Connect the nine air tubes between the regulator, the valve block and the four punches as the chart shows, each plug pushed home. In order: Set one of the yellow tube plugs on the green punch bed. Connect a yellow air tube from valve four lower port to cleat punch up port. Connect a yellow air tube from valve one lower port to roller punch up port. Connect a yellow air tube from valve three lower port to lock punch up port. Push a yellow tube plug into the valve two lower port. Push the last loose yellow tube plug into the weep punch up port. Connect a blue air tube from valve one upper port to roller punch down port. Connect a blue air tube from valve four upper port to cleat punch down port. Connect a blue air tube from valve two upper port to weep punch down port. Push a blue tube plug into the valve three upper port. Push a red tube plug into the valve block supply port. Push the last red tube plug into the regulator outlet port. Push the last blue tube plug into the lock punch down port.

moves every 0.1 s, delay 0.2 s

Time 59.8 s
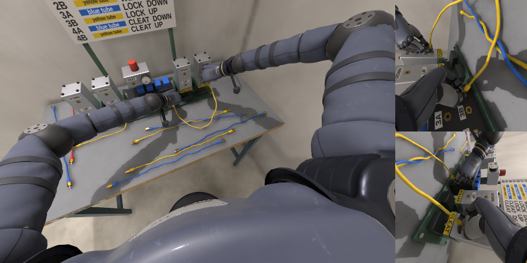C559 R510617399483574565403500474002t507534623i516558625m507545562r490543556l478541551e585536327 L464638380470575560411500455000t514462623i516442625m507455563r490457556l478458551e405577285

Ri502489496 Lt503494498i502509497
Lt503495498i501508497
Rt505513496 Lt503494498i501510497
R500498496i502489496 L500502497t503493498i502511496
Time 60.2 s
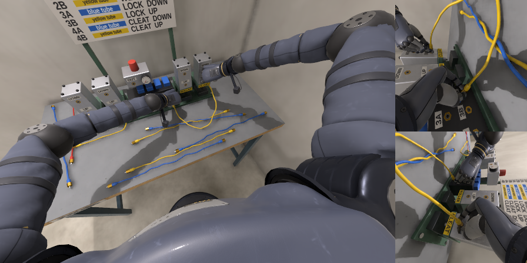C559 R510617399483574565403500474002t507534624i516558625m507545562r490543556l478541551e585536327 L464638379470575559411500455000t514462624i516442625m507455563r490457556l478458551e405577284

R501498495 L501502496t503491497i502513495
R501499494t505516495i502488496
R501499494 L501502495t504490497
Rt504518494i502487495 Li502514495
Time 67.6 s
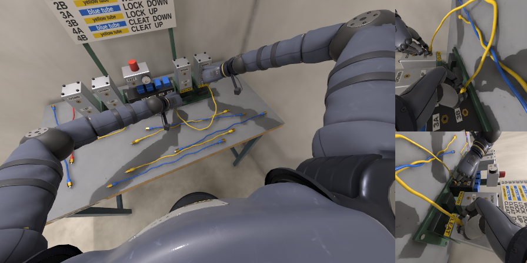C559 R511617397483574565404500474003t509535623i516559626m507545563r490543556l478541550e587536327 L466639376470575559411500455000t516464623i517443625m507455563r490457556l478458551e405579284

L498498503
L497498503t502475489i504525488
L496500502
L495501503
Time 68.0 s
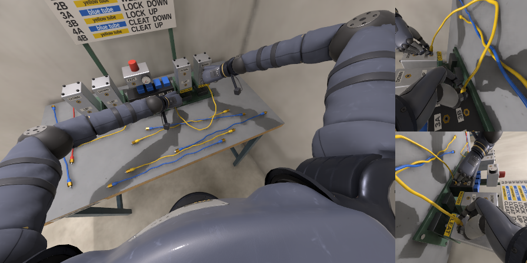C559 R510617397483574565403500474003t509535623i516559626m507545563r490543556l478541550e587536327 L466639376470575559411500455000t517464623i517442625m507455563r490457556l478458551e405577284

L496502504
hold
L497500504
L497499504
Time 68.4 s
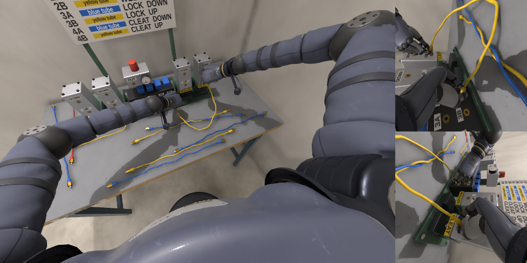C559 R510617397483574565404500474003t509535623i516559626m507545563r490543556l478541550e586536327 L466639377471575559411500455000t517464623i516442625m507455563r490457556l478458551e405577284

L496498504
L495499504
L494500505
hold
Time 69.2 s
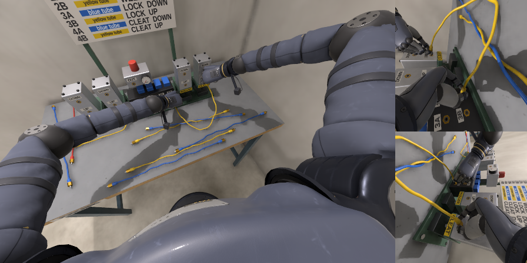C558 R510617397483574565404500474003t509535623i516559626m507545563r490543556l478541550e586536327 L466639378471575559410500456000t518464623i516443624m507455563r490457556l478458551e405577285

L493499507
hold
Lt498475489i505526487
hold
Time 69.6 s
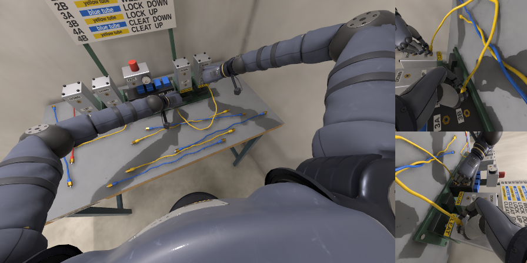C558 R510617397483574565404500474003t509535623i516559626m507545563r490543556l478541550e586536327 L466639378471575559410500456000t518464623i516443624m507455563r490457556l478458551e405577285

hold
hold
L493500507
hold
L492500507
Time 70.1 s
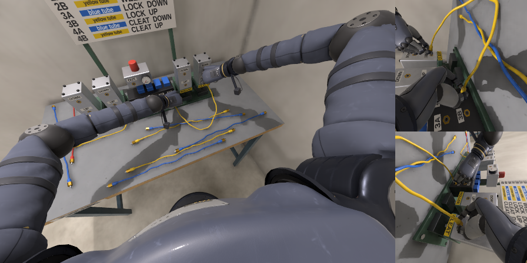C558 R510617397483574565404500474003t509535623i516559626m507545563r490543556l478541550e586536327 L466639378471575559410500456000t518464623i517443624m507455563r490457556l478458551e405577285

L491500507t497474488i505527486
L490500507
L490500507
L490500507
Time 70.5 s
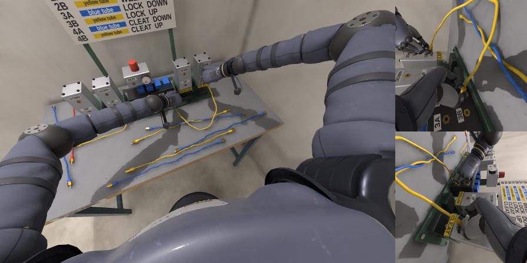C558 R510617397483574565404500474003t509535623i516559626m507545563r490543556l478541550e586536327 L466639378471575559410500456000t518464623i516443624m507455563r490457556l478458551e405577285

hold
hold
L489499507
L488498508
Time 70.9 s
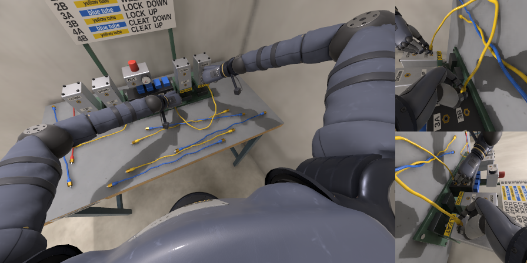C558 R510617397483574565404500474003t509535623i516559626m507545563r490543556l478541550e586536327 L465639378471575559410501456000t518464623i516443624m507455563r490457556l478458551e405577285

L489498508
L490498508
hold
Lt502473488i505526487
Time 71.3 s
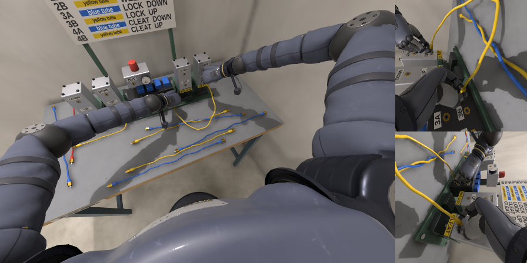C558 R510617397483574565404500474003t509535623i516559626m507545563r490543556l478541550e586536327 L464639378472576559410501456000t516464623i516443624m507455563r490457556l478458551e404576285

hold
hold
hold
hold
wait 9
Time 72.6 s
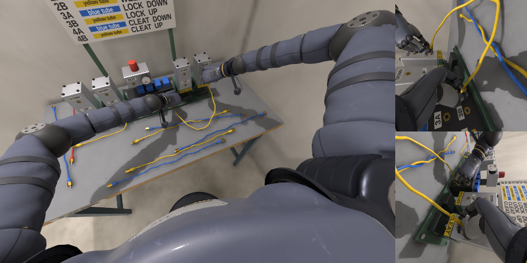C558 R510617397483574565404500474003t509535623i516559626m507545563r490543556l478541550e586536327 L464638378472576559410501456000t517464623i517443624m507455563r490457556l478458551e404576285

hold
L490499508
hold
L489500509
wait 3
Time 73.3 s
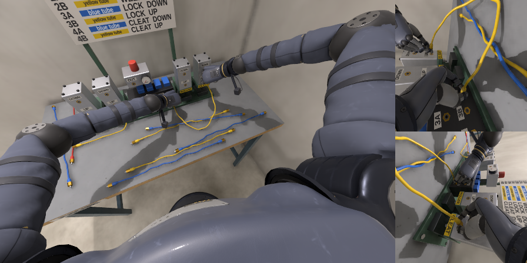C558 R510617397483574565404500474003t509535623i516559626m507545563r490543556l478541550e586536327 L464639379472576559410501456000t518464623i517443624m507455563r490457556l478458551e404576286

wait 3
L491499507
L493499506
L495499504
L497499502
L499499501
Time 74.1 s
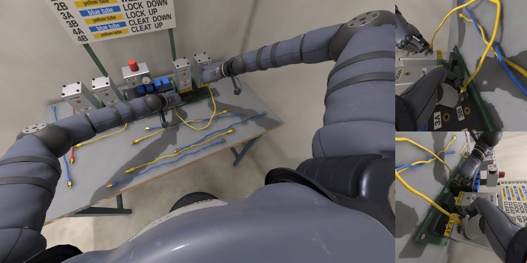C558 R510617397483574565404500474003t509535623i516559626m507545563r490543556l478541550e586536327 L465639379471575559410500456000t518464623i517443624m507455563r490457556l478458551e405576285

L501499499
L502498498
L503498497
L504498495t503474488i505524488
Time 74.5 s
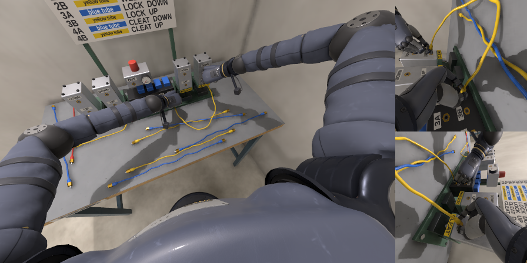C559 R511617397483574565404500474003t509535623i516559626m507545563r490543556l478541550e587536326 L465639378470575559411500455000t517464623i516443624m507455563r490457556l478458551e405577284

L504498494
hold
hold
hold
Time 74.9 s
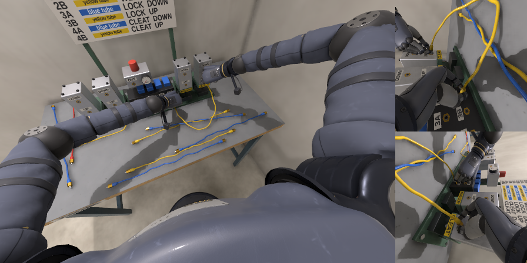C559 R511618397483574564404500474003t509535623i516559626m507545563r490543556l478541550e587536326 L466639377470575559411500455000t516464623i516443624m507455563r490457556l478458551e405578283

hold
Lt504476489i504523489
R502499500 L503499497t502488496i502511496
R502499502 L502499499t500501500i499500500
R501498502 Lt500502500i499498500
R500499502 L501499499t500502500i500497500
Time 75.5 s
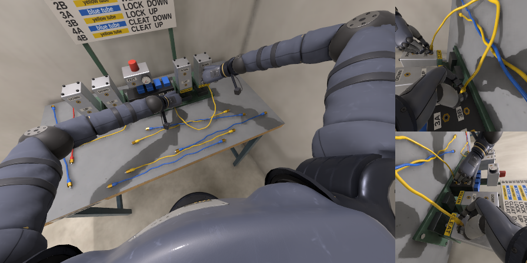C559 R511618397483574565403500474003t509535623i516559626m507545563r490543556l478541550e587536326 L466639377470575559411500455001t516465624i517442625m507455563r490457556l478458551e405578284

R499500502 Lt500502500i500496500
R498500502 L500500499t500505500i499495500m500501503r500501502l500501502
R498499503 L500498497m500502504r500501504l500501503
R499499503 L501496496i499497500m500501507r500503505l501502506
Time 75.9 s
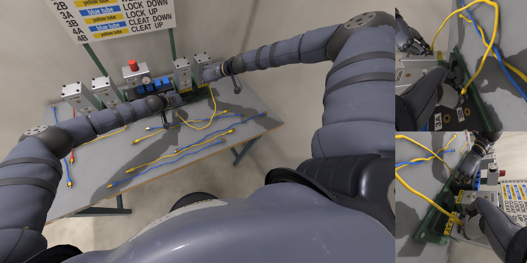C559 R511618399483574565404500474003t509535623i516559626m507545563r490543556l478541550e586536327 L466638377470575559411500455007t515468624i516438625m507455563r490457556l478458551e405578284

R499498503t502512496i501488496 L502494496i500498501r500501506l501501503
R499498504t502515495i502486495 L503494495m500500503
R500498504t502517494i502484494 L503493495m500500502r500500504l500500502
R500498504t502519493i503482493 L502493496m500500502
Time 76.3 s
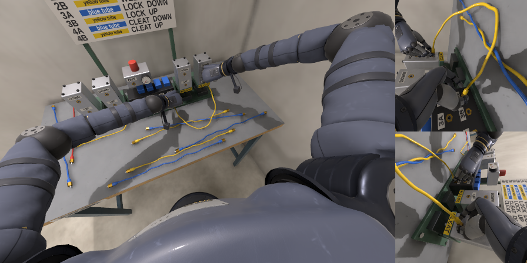C559 R510618399483575564404500473003t510535623i516559626m507545563r490543556l478541550e585537328 L467636376470575559411500455012t515472624i515434625m507457570r490460562l478460556e404577284

Rt502522492i503479492 L501496498m500500502
Rt503523491i503478491 L500499499m500500502r500500501l500500502
Lm500500502
Rt504521493i503480492
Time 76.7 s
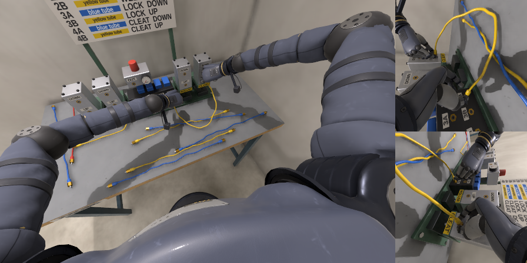C559 R510618400482575564404500473002t509535623i517559625m507545563r490543556l478541550e585536328 L467634374470575559411500455012t515472624i515434626m507457572r490460565l478460558e403577284

Ll501501501
Rt504519494i503482493
Rt503515495i502486495
R500499502t501506498i500494498
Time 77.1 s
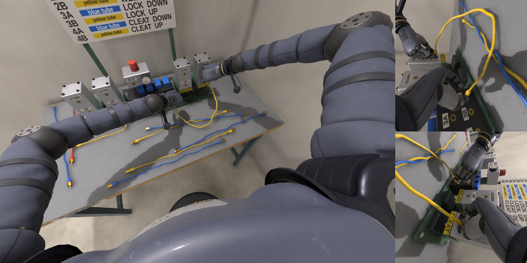C559 R510618400483575564404500473002t508535623i517558625m507545562r490543556l478541550e585536328 L467634374470575559411500455012t515472624i515434626m507457574r490460566l479461560e403577284

R501500500t500499500i498501500
Rt500498500i499502500
R500499500t500497500i499503500
R500500499t500496500i499503500
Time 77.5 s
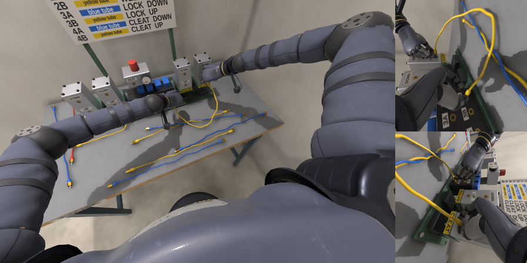C559 R511618400483575564404500474004t508534623i517560626m507545562r490543556l478541550e585537327 L467634374470575559411500455012t515472624i515434626m507457574r490460566l479461560e403577283

R501501498t503494500i499506499m500499504r500498504l501498502
R501501496t505495501m500498507r500499503l501498505
R502501494t505497501i499504500m499500506r500498507l501499504 L500500500
R502501493t504499501m499500506r500499504l500500506
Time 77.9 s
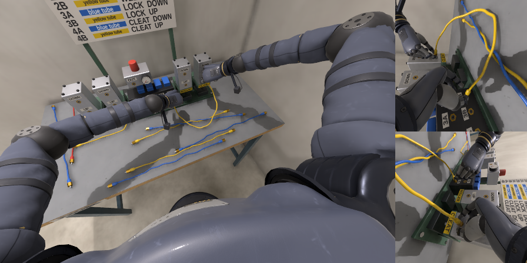C559 R511618399483574565403500474010t508530623i516564626m507545563r490543556l478541551e586537327 L467634374470575559411500455012t515472624i515434626m507457574r490460566l479461560e403577283

R503501493m500500505r500500504
R502501495t502500500m500499504r500500502l500500504
R501500498m500500502r500500502
Rm500500501
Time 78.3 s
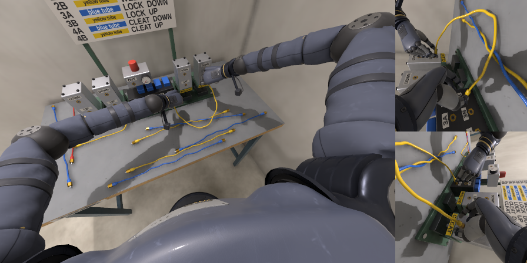C559 R512618396483574565403500474014t514526625i515568626m506544573r490541563l478539558e588536326 L467634374470575559411500455012t515472624i515434626m507457574r490460566l479461560e403577283

Rr500500501
Rt500503500i500497500r500499502
R500499500t500505500i500489500r500499501
R501497501t500505500i500491500
Rt500505500i501493500
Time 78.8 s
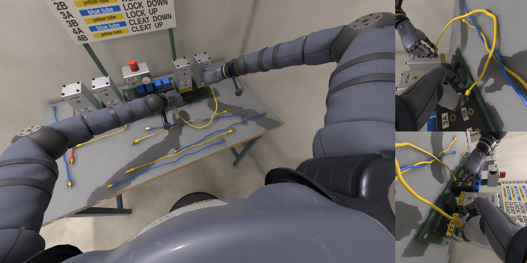C559 R512618396483574565403500474012t515528624i515566626m506543574r490540566l478539560e588536326 L468634374470575559411500455012t515472624i515434626m507457574r490460566l479461560e403577283

R500499501t500505500i500498500
Rt500505500
Rt501507497i502489496l501500499
Rt502516494i504480492m500500497r500500497l501500497
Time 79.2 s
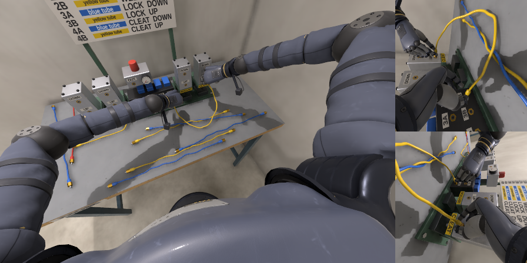C559 R512617397483574565404500474004t515533625i516560626m506544574r490540566l478539560e588536326 L468634374470575559411500455012t515472624i515434626m507457574r490460566l479461560e403577284

Rt502516494
Rm500500497r500500497l501500497
Rt501512496i500487495m500500497r500500497l501500498
Rt501508498i499490497m500500497l500500498
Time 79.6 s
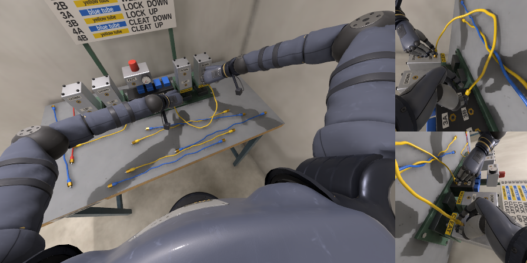C559 R512617397483574565404500474001t515534624i518557625m506544572r490540564l479540557e588536326 L468634374470575559411500455012t515472624i515434626m507457574r490460566l479461560e403577283

Rm500500497r500500497l500500498
Rm500500497l500500498
Ri501491497m500500497r500501497l500501498
R499500501m500500497l500501498
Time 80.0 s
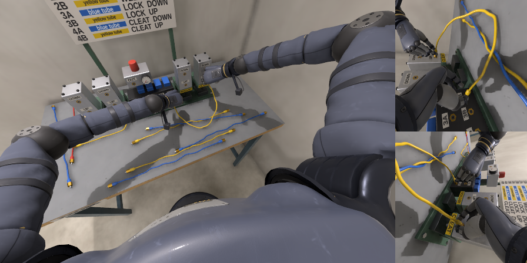C559 R512618397483574564404500474002t515534624i517557626m506544568r490540560l479540554e588536326 L467634374470575559411500455012t515472624i515434626m507457574r490460566l479461560e403577284

R498499501m500500497r500501498l500501498
R497499502t503510497i501490496m500501498r500501498
R497498503t502511496l500501499
R497498505t502512496i501489496m500501499r499501499
R498498506t501516495i502486495r499502500
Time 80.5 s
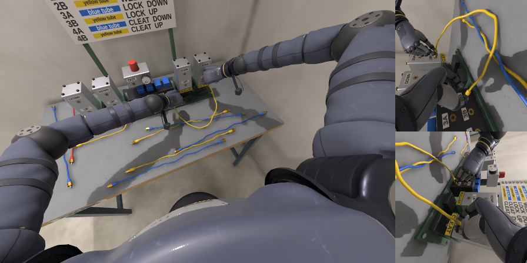C559 R511617397483574564404500474002t516533624i517557626m507544564r490541557l478541552e587536326 L467634374470575559411500455012t515472624i515434626m507457574r490460566l479461560e403577284

R499499507t501520493i503481492
R499499508t501521492i504479491r500501500
hold
Rt500520493i504480492
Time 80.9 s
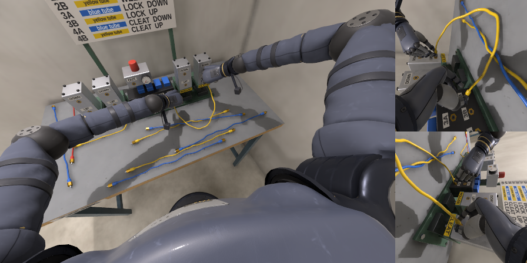C558 R511617397482575564404500473002t517534624i517557625m507545563r490542556l478542551e586536327 L467634374470575559411500455012t515472624i515434626m507457574r490460566l479461560e403577284

Rt500519493
hold
Rt499517494i503482493
R500499508t499516494i503483493
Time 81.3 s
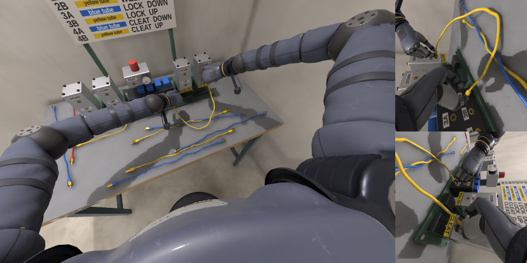C558 R510617398482575564404500473002t517534624i516556625m507545563r490543556l478542551e586536328 L467634374470575559411500455012t515472624i515434626m507457574r490460566l479461560e403577284

R499499509t499516495i503484494
R499499510t499515495i503485494
R499500509t498515495
hold
hold
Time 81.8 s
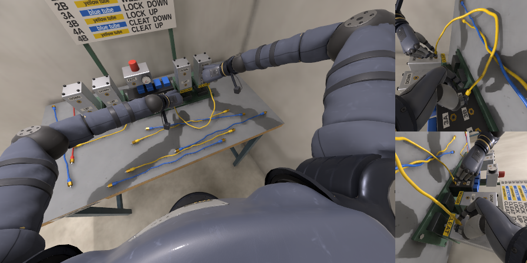C558 R510617398482575564404500473002t517534624i517556625m507545563r490543556l478542551e585536328 L467634374470575559411500455012t515472624i515434626m507457574r490460566l479461560e403577284

Rt498517494i501484494
R499500507
R498500508
R498500509
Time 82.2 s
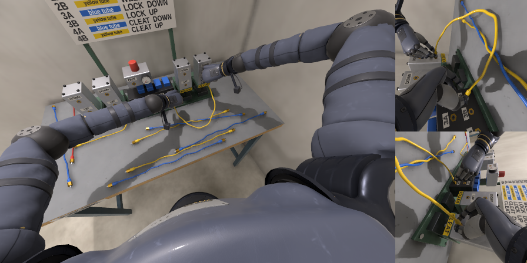C558 R510617399482575564404500473002t516534624i516556625m507545563r490543556l478542551e585536328 L467634374470575559411500455012t515472624i515434626m507457574r490460566l479461560e403577284

R498500510t500516495i503485494
hold
Rt500515495
hold
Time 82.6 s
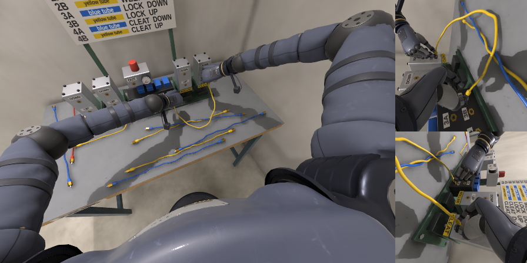C558 R510617399482575564404500473002t517533624i517555625m507545563r490543556l478542551e585536328 L467634374470575559411500455012t515472624i515434626m507457574r490460566l479461560e403577285

R499501509t500516494
Rt500518494i501485494
Rt500519493i501484493
R499501510t500521492i502482492
R499501512t501521493
Ri503482492
Rt501523492i503481491
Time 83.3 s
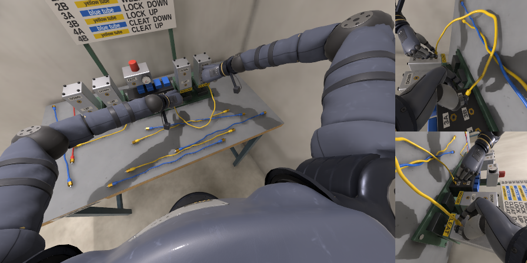C558 R510617399482575564404500473002t516532624i516554625m507545563r490543556l478542551e584536329 L467634374470575559411500455012t515472624i515434626m507457574r490460566l479461560e403577285

Rt500522492i500481491
R499503508t499521493i496482492
Rt500520493
hold
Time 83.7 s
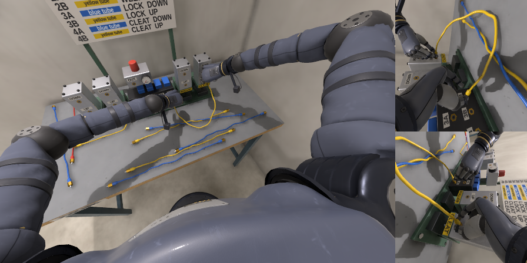C558 R510617400482575564404500473002t516533624i520555625m507545563r490543556l478542551e584536329 L467634374470575559411500455012t515472624i515434626m507457574r490460566l479461560e403577284

R499500510t502519494i502483493
R500500509t502518494i502484493
R500500507t502517495i501485494
R500500505t502516495i501486494
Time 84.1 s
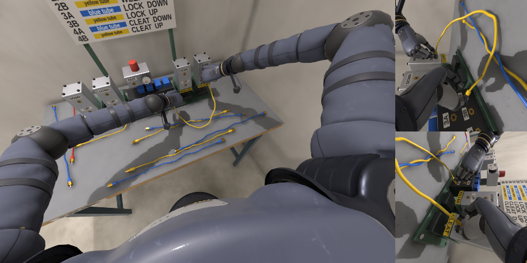C558 R510617399482575564404500473002t515533624i518555625m507545563r490543556l478542551e584536329 L467634374470575559411500455012t515472624i515434626m507457574r490460566l479461560e403577284

R501499504
R501499502t503515495
R501499500i500486494
R502499498
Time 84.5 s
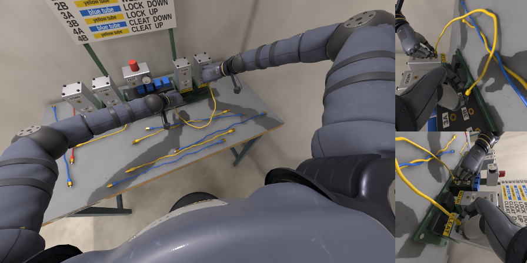C559 R510617398483575564404500473002t515533624i518555625m507545563r490543556l478542551e585536327 L467634374470575559411500455012t515472624i515434626m507457574r490460566l479461560e403577284

R502499498i501486494
R502499497
R503499497
Rt504515495i503484493
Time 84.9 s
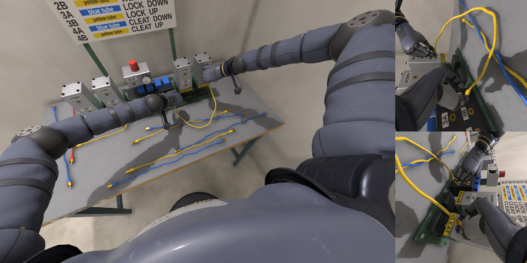C559 R511617397483574564404500474002t513534624i516556625m507545563r490543556l478542551e587536326 L468634374470575559411500455012t515472624i515434626m507457574r490460566l479461560e403577283

hold
hold
R501499498t502508498i501491497
R500499500t501500500i499500500
Rt500499500i500502500
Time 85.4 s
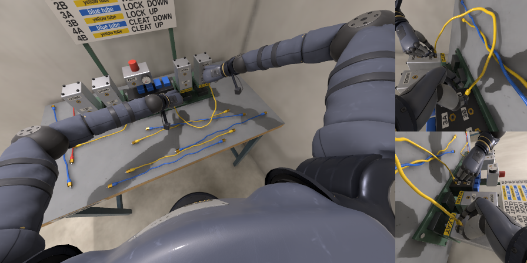C559 R511617397483574565404500474002t513534624i516556625m507545563r490543556l478542551e587536326 L468634374470575559411500455012t515472624i515434626m507457574r490460566l479461560e403576283

Rt500497500i500503500
Rt500496500i500503500
Rt501494500i499507500m500500502r500499502l500499501
Rt502496500i499508500m500497504r500498504l500499503
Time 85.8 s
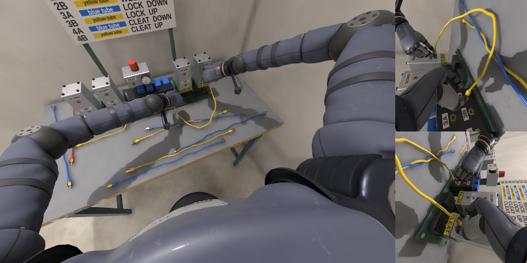C559 R511617398483574565404500474005t513532624i516559625m507545563r490543556l478542551e587536327 L467634374470575559411500455012t515472624i515434626m507457574r490460566l479461560e403577284

Rm500500505r500499503l500499503
Ri499502500m500498505r500499507l501499506
Rm500500507
Ri500499500r500499505l501499504e504506499
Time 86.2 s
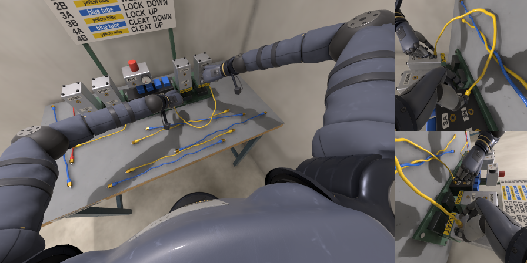C559 R511617398483574565403500474013t514527624i515567625m507543566r490541560l478541554e587536327 L467634374470575559411500455012t515472624i515434626m507457574r490460566l479461560e403577283

Re507510498
Rm499501502e507511499
Rl500500501e507510499
Re507510498
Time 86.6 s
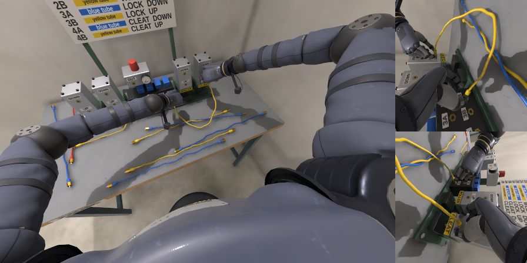C559 R511616398483574565403500474014t514527624i515567626m507543573r490540566l479539559e588537326 L467634374470575559411500455012t515472624i515434626m507457574r490460566l479461560e403576283

Re506511498
Re506511498
Re506512498
Re506513498
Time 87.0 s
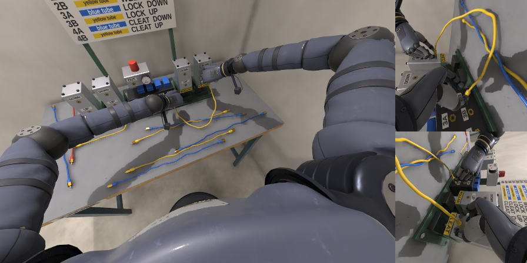C559 R511617398483574565403500474014t514527624i515567626m506544574r490540566l479539560e591542326 L468634374470575559411500455012t515472624i515434626m507457574r490460566l479461560e403577284

Re507514497
Re505514498
Re506515498
Re505516497 Le499501499
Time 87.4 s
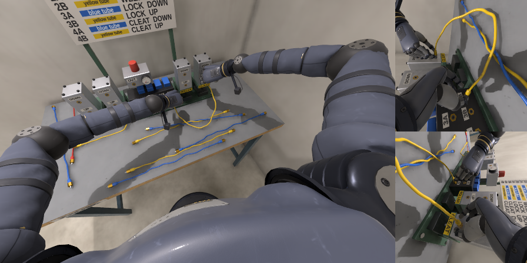C559 R511617398483574565404500474014t514527624i515567626m506544574r490540566l479539560e594548324 L467635374470575559411500455012t515472624i515434626m507457574r490460566l479461560e403577283

Re504517497
Re504518496
Re504519496
Re503519496 Le499498502
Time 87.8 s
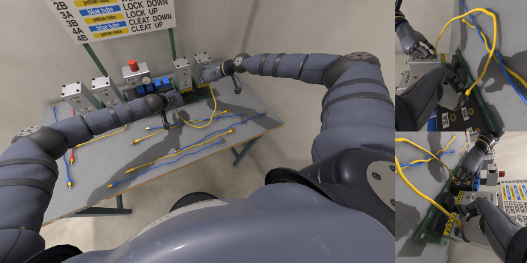C559 R511617398483574564404500474014t514527624i515567626m506544574r490540566l479539560e596555323 L467634374470575559411500455012t515472624i515434626m507457574r490460566l479461560e403577283

R499500500e502520496
Re501520496
Re500521495
Re499522495
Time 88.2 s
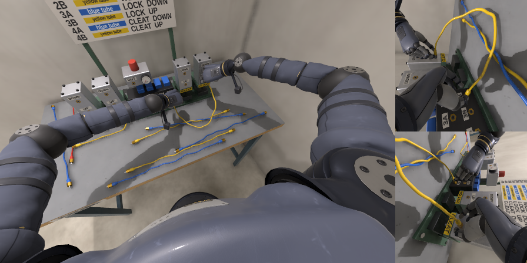C559 R511616398483574565403500474014t514527624i515567626m506544574r490540566l479539560e597562321 L467634374470575559411500455012t515472624i515434626m507457574r490460566l479461560e403575284

Re498522495
Re496523495
Re495523494
Re494523495
